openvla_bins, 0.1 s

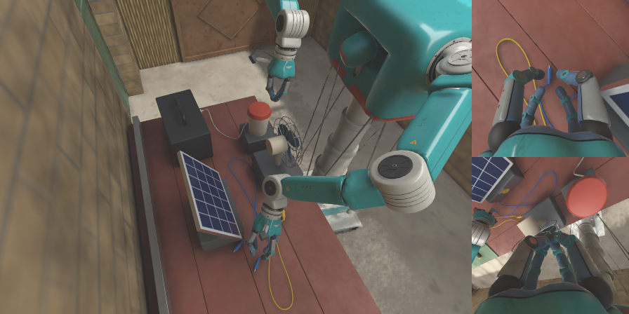R 123 -191 817, -12 75 65, 84 -27 47, 0, tips 0 -4 123, 6 0 123, 0 4 123, -6 0 124. L 71 280 764, -22 93 30, -86 -4 -50, 30, tips 0 22 123, 21 0 123, 0 -21 123, -21 0 123. Base. Camera 848, -1 -60 -80

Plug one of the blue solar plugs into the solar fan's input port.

128 128 128 128 128 128 0 128 128 128 128 128 128 128 128 128 128 128 128 126 139 133 128 129 129 60 128 128 128 128 128 128 128 128 128 128 128 128 128 128 128
